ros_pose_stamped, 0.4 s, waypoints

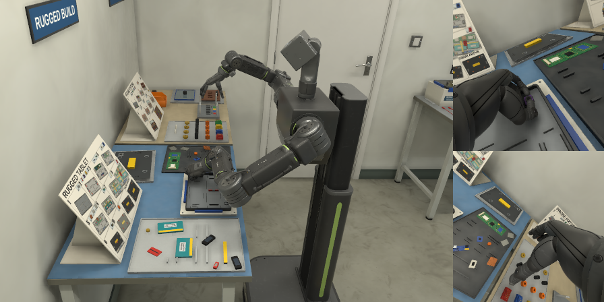R 395 -410 291, 0 0 -100, 100 0 0, 81, tips 13 -10 103, 18 89 104, 3 89 105, -11 90 102, -24 88 86. L 476 -109 18, 6 -41 -91, -100 0 -7, 4, tips 15 -27 90, 15 -51 92, 5 -37 56, -8 -35 50, -18 -34 45. Base. Camera 434 1302 875, -6 -89 -46, -100 5 3
right_pose: {position: {x: 0.3947, y: -0.4099, z: 0.2914}, orientation: {x: -0.707, y: -0.707, z: 0.000, w: 0.002}}
right_gripper: {position: 0.0806}
right_thumb: {thumb_x: 0.0125, thumb_y: -0.0103, thumb_z: 0.1033}
right_index: {index_x: 0.0177, index_y: 0.0890, index_z: 0.1043}
right_middle: {middle_x: 0.0033, middle_y: 0.0895, middle_z: 0.1053}
right_ring: {ring_x: -0.0105, ring_y: 0.0899, ring_z: 0.1022}
right_little: {little_x: -0.0237, little_y: 0.0878, little_z: 0.0858}
left_pose: {position: {x: 0.4759, y: -0.1093, z: 0.0178}, orientation: {x: 0.686, y: -0.695, z: 0.173, w: 0.125}}
left_gripper: {position: 0.0045}
left_thumb: {thumb_x: 0.0148, thumb_y: -0.0272, thumb_z: 0.0901}
left_index: {index_x: 0.0150, index_y: -0.0514, index_z: 0.0922}
left_middle: {middle_x: 0.0055, middle_y: -0.0371, middle_z: 0.0556}
left_ring: {ring_x: -0.0080, ring_y: -0.0351, ring_z: 0.0496}
left_little: {little_x: -0.0177, little_y: -0.0339, little_z: 0.0452}
base: {forward: 0.0000, left: 0.0000, turn_left: 0.000}

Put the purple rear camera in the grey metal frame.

right_pose: {position: {x: 0.3941, y: -0.4100, z: 0.2916}, orientation: {x: -0.707, y: -0.707, z: 0.000, w: 0.002}}
left_pose: {position: {x: 0.4770, y: -0.1067, z: 0.0159}, orientation: {x: 0.686, y: -0.694, z: 0.172, w: 0.133}}
left_gripper: {position: 0.0000}
left_thumb: {thumb_x: 0.0159, thumb_y: -0.0292, thumb_z: 0.0891}
left_index: {index_x: 0.0160, index_y: -0.0444, index_z: 0.0902}
left_middle: {middle_x: 0.0055, middle_y: -0.0372, middle_z: 0.0556}
left_ring: {ring_x: -0.0081, ring_y: -0.0344, ring_z: 0.0502}
left_little: {little_x: -0.0171, little_y: -0.0334, little_z: 0.0456}
base: {forward: -0.0001, left: 0.0000, turn_left: 0.000}
